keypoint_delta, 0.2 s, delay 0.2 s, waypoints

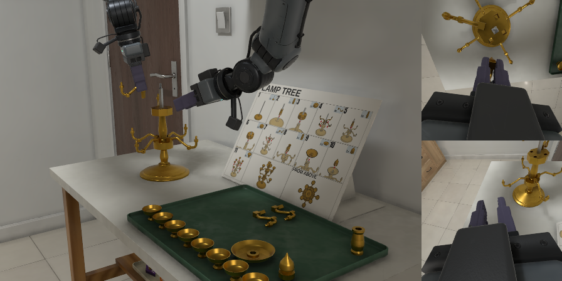R -68 193 1118, -74 38 55, 60 0 80, 22. L -201 182 1353, 19 98 6, 28 0 -96, 11. Base. Camera 450, -1 25 97, 100 2 0

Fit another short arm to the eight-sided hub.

R500500500500501500500501501 L521520514497500509505500488 B500501500
